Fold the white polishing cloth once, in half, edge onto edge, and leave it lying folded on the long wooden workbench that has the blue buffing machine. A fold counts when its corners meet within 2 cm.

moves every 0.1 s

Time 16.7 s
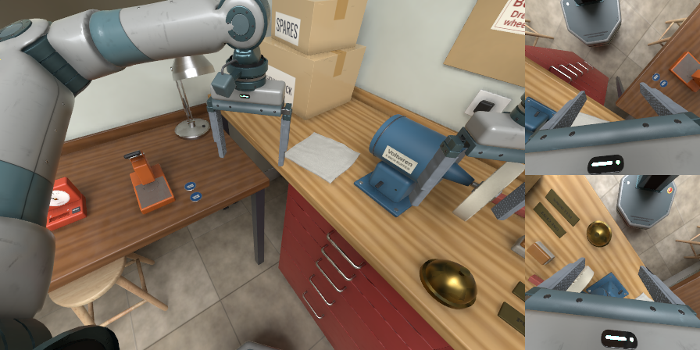C545 R589578310500600500402500521128e656523260 L494580346500600500402500520128e410527345

R499499499 L499499499
R499497499 L499497499
R499491499e499492502 L499491499e501493501
R499482499e500483502 L499482499e501484501
R499473499e500474502 L499473499e501475501
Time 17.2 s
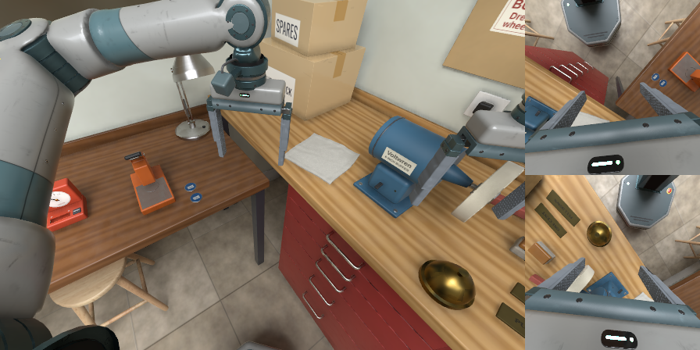C545 R588578310500600500402500521128e656523260 L494580346500600500402500521128e410527344

R499466498e499470502 L499467498e501470500
R499463499e499469502 L499464499e501468500
R499465499e499469502 L499465499e501469500
R499467499e499470502 L499467499e501470500
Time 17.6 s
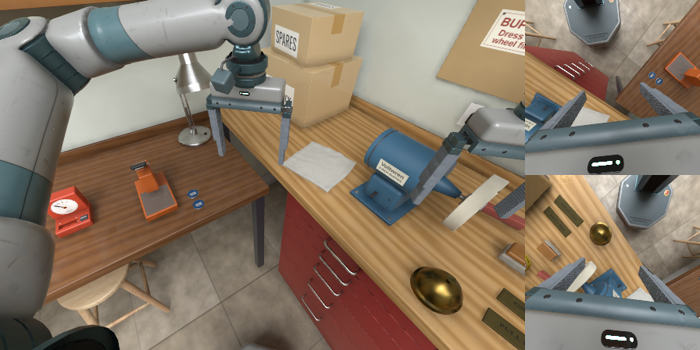C545 R588577310500600500402500521128e656523260 L494579346500600500402500521128e411526345

R499470499e499471502 L499470499e501472500
R499472499e499473502 L499472499e501474501
R499476499e500475502 L499476499e501476501
R499483499e500480502 L499483499e500482501
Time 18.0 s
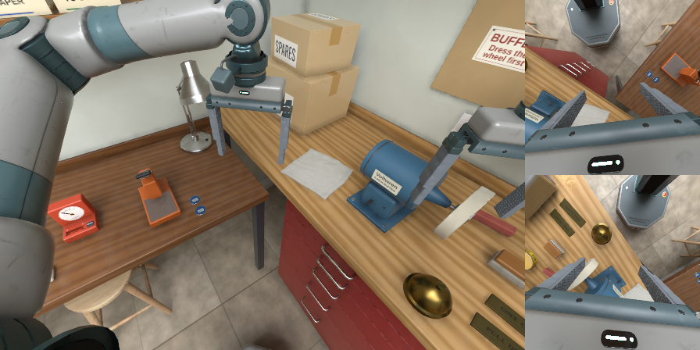C545 R588577310500600500402500521128e656523260 L494579346500600500402500521128e411526344

hold
hold
R499498499
hold
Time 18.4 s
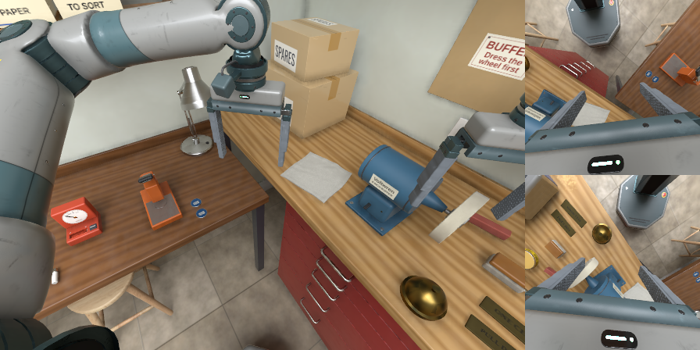C545 R588578310500600500402500521128e656523260 L494580346500600500402500521128e410527345

hold
R496504505501504499500 L502504504500498500500
R492511511501509499494 L505510510499495499494
R487520521502515498500 L510519518497492499500
R483526528502519498480 L513525525497489498486
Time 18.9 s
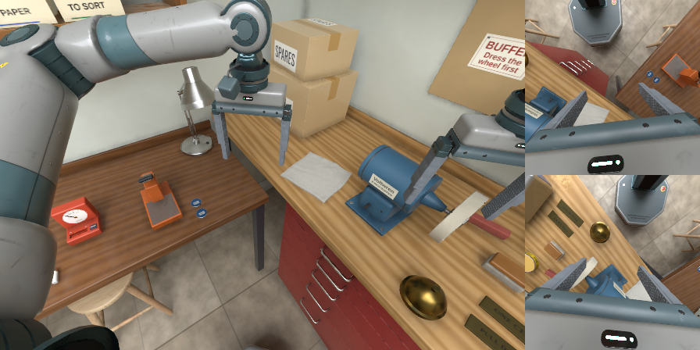C545 R587581313501600501404501529122e655524264 L496583349500600498401501516122e412529346

R480529533503522498500 L515529529496488498500
R478530534503523498487 L516530530496487498487
R478530534503524497500 L516529530497487498500
R478530535503524497487e476506540 L516529530497487498486
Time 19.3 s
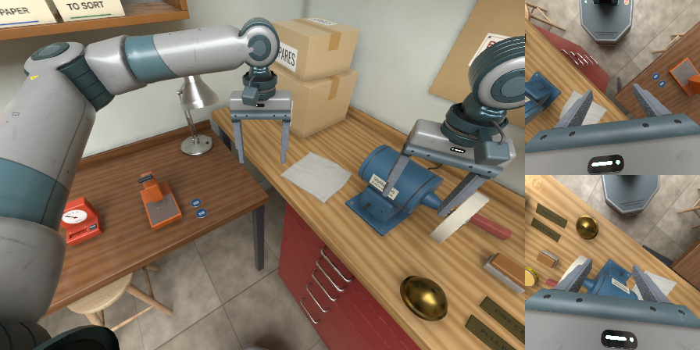C545 R580592324504600503415502553095e649525276 L501593358503600493400503502096e416536348

R478531535504524497500e474506539 L517529531497487498500
R478531536504524498486 L517529532497487498487
R478531535504524498500 L517529532497487498500
R479530535503523498487 L517529531497488498487
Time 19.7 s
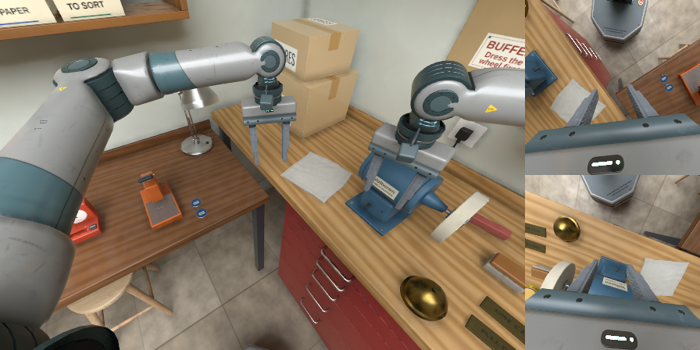C545 R574601335508600504430503572068e640528289 L506602368505599490401504489069e422543350

R479530534504523498500 L516530531497487499500
R479531534504523498487 L517530530497487498487e526518505
R480532532504524497500 L516531530497487498500e527517504
R481532532503524497500 L516530529497487498500
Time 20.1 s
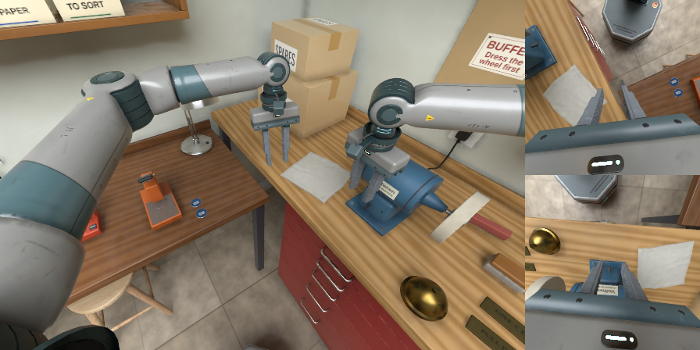C545 R566613348512599505455501589042e629533300 L512613380509599486404505472043e430549351

R481532530503524497500 L515531528497487498500
R482533529504523498500 L515531526497487498500
R483534527504523498500e467519525 L515533525497487498500
R484534526504523498500e467519523 L513533523497487498500
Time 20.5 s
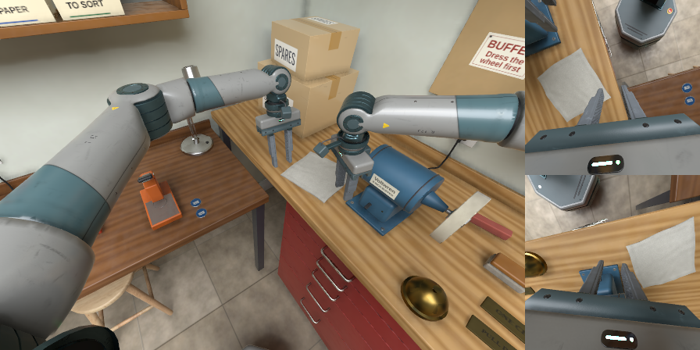C545 R561624358516599504481500598042e619539309 L517624389513598483409505458043e438555351

R486532523503522498500e468520521 L512532520497488499500
R488530519503520498500e471523518 L510529517497489499500
R490525515503516498500 L508524513498491499500
R493519510503512498500 L506518509499493499500
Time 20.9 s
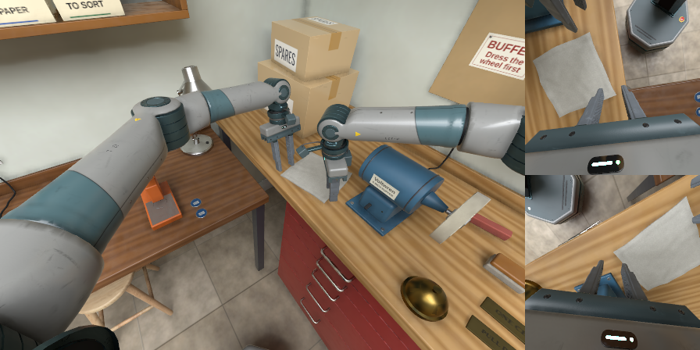C545 R556634365520598502505497600042e609545315 L521634395517597481416504447043e446561351

R496511505502508499500 L504510505
hold
hold
hold
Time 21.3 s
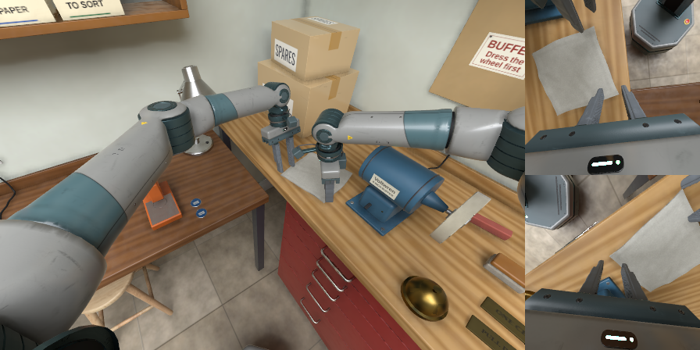C545 R555637366521598502512496599042e607547316 L522637397518597481418504444043e448563351

hold
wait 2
R499498498 L499498498
hold
hold
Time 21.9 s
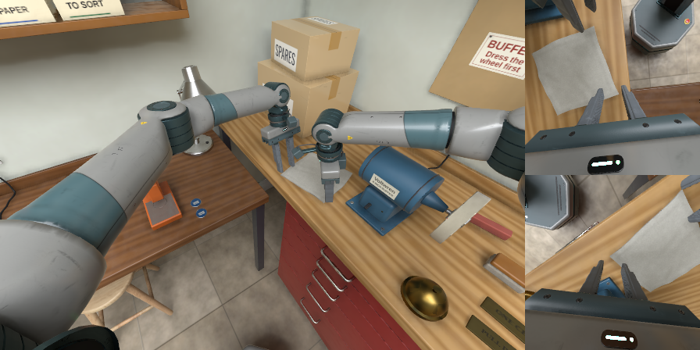C545 R555637366521598502512495599042e607547316 L522637397518597481418504444043e448563351

hold
hold
R498507499500499500500 L497507497
R497515499 L494515496500499500500
R496521499 L494520496
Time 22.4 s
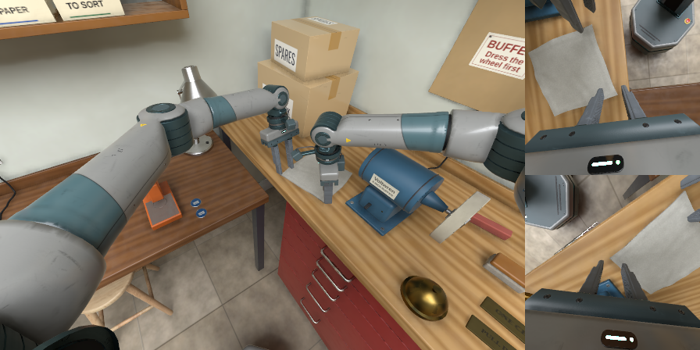C545 R554640366521598502511496599042e606548316 L521640396518597481418504443043e447564351

R497520499 L496520498
R499518499 L498519498
R500515499500500500489 L500516498500500500489
R501511501 L502511499
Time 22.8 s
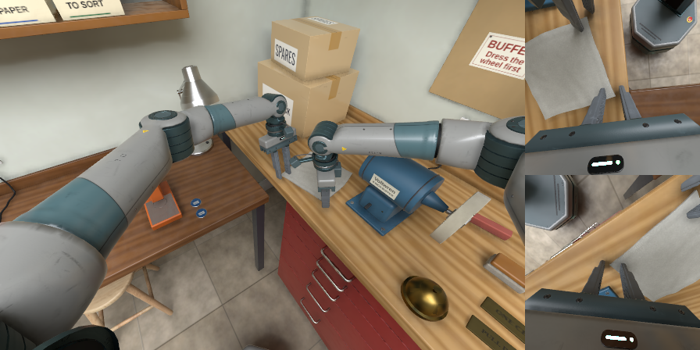C545 R554646366521598502511496599031e605552317 L520646396518597481418504443032e447568350

R501505504500500500486 L504505501500500500490
R501502505 L505502503
R501502506500500500490 L505502503500500500490
R501502507 L506502503
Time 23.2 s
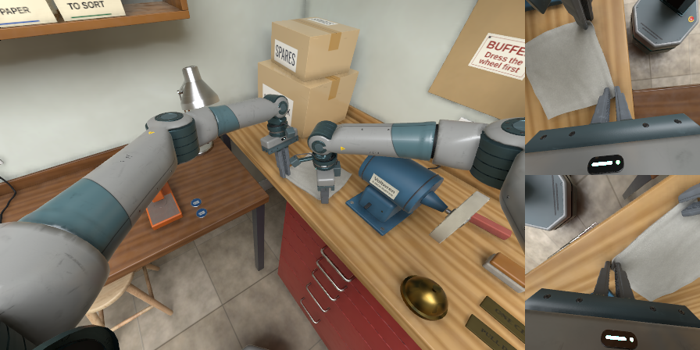C545 R554646369520598502511495599012e604553318 L522647398518596481418505443012e450569350

R501502506500500500494 L505502503500500500494
R501503506500500500494 L505502503500500500494
R501503505 L504502502
hold
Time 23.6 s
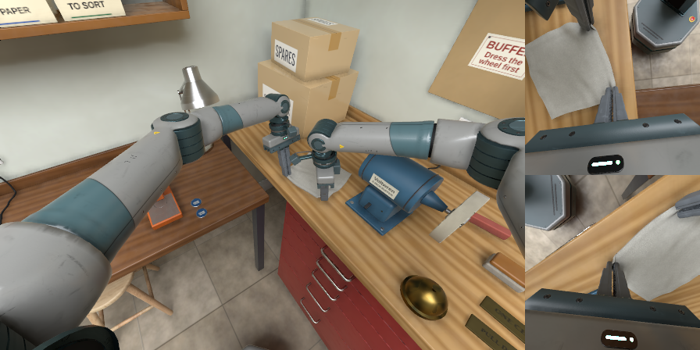C545 R555646371520598502511495599004e604554318 L524646399519596481418505443004e453569350

hold
hold
hold
R500497499 L499497499
R499491497 L497491497
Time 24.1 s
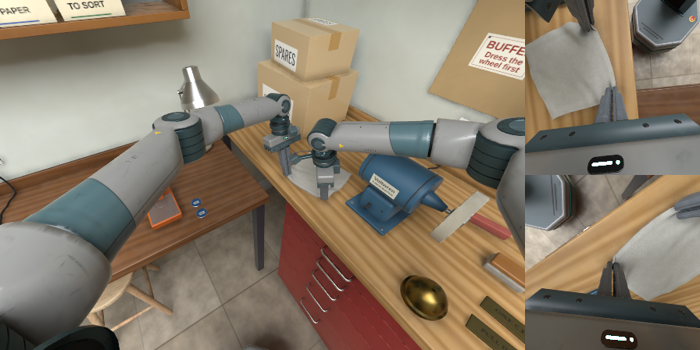C545 R554646371520598502511495599004e603553318 L524646399518596481418504443004e454569350

R495481492501501500500 L492481493500498499500e481489503
R489472486502503500500 L486472488501497498500
R482470480504504500500 L478470482501496497500
R477475476504505500500 L473474478502496496500
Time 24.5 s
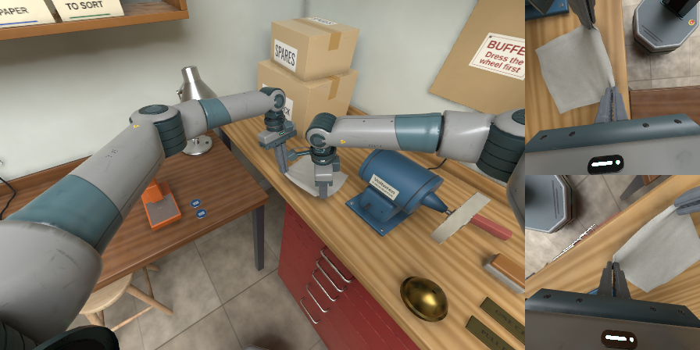C545 R550639366520598504514493599004e604549317 L519639395521596483420507440004e443565350

R477482475504505499500 L472481477501496496500
R478488477503505499500 L473487478501497496500
R482492480502504500500 L477491482500497497500
R487494484502503500500 L482494486500498498500
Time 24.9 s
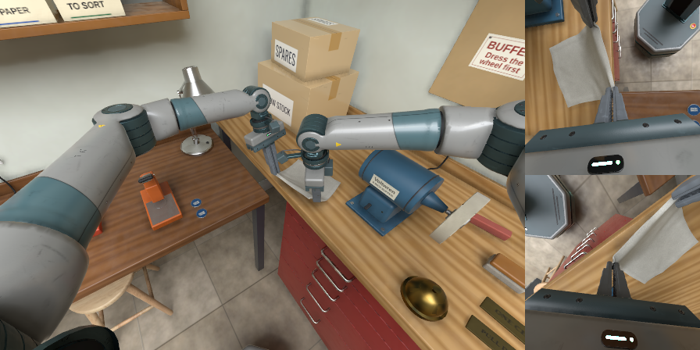C545 R544635360521597507518489598004e603546318 L512635389525596485422511438004e426564349

R493496489 L489496490
hold
hold
hold
hold
